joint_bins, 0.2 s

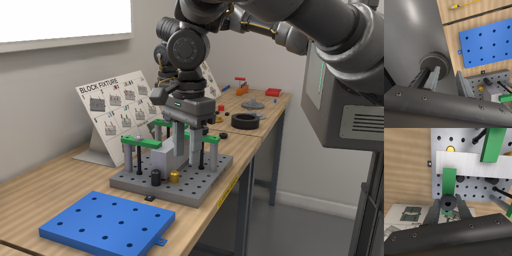R joints 106 28 -114 93 -73 14 150, 561 -244 169, -1 0 -100, -6 100 0, 37. L joints 123 39 -114 132 -72 17 49, 410 259 242, 0 0 -100, 76 -65 0, 39. Torso joints 803. Base. Camera 302 903 514, 14 -94 -32, -99 -16 3

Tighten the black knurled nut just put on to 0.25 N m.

128 128 128 128 128 128 129 118 128 128 128 128 128 128 128 90 128 128 128 128
